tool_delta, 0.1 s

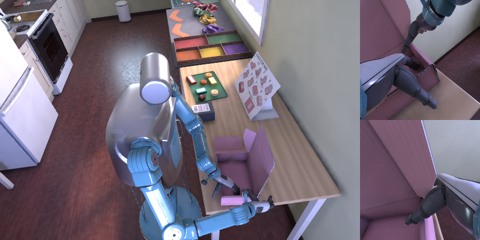R 282 1106 578, 14 50 86, 93 24 -29, 93, tips 15 -5 124, 21 104 125, 4 104 125. L 124 1144 596, -5 95 -30, -99 -2 11, 96, tips 15 12 123, 21 -105 124, 4 -108 125. Base. Camera 1166, -6 70 71, 100 9 0

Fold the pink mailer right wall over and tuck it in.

R492500503500500498498t490501499i500500500m500500500 L500499502499500500500t500500499i500500500m500501500 B500500500
